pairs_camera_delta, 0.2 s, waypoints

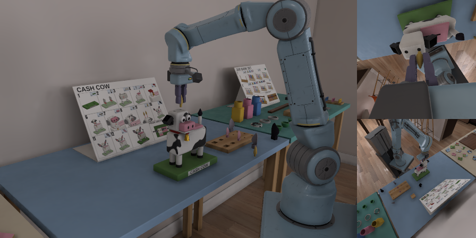R 3 -64 996, -1 96 28, 67 -20 71, 13. Base. Camera 461, 2 -96 -27

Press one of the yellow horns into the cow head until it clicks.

position x=+0 y=+0 z=+0 rotation rx=-0.1 ry=+0.0 rz=+0.2 grip=-4 | base forward=+0 left=+0 turn_left=+0.0
